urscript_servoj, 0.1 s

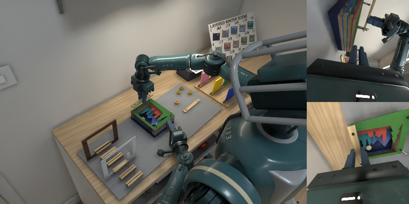R joints 94 9 -103 49 -80 83 -48, 602 -80 916, 1 0 -100, -100 4 -1, 17. L joints 19 22 -71 114 -53 -44 -14, 419 -69 885, 85 -52 -3, 4 0 100, 8. Torso joints 366. Base. Camera 9 515 1694, 48 -55 -69, -73 -68 3
servoj([1.6319, 0.1525, -1.7900, 0.8630, -1.3877, 1.4438, -0.8360]) # right
rq_move(216) # right
servoj([0.3310, 0.3752, -1.2350, 1.9855, -0.9215, -0.7737, -0.2382]) # left
rq_move(238) # left
set_torso([0.366])
set_base([0.000, 0.000, 0.0000])

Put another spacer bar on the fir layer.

servoj([1.6283, 0.1481, -1.7907, 0.8511, -1.3870, 1.4468, -0.8433]) # right
rq_move(255) # right
rq_move(235) # left
